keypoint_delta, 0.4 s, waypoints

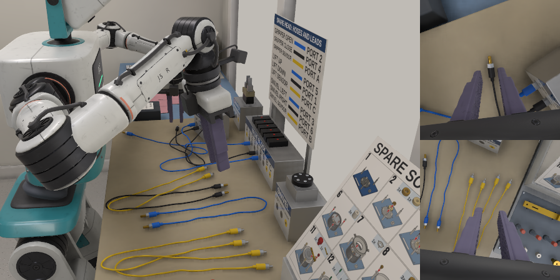R 21 395 730, 19 98 8, 39 0 -92, 27. L -125 606 1455, 0 99 16, 100 0 -2, 27. Base. Camera 1497, 0 43 90, 100 -1 0

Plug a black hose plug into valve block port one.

R500500500 L502535498501500500501500501 B500500500
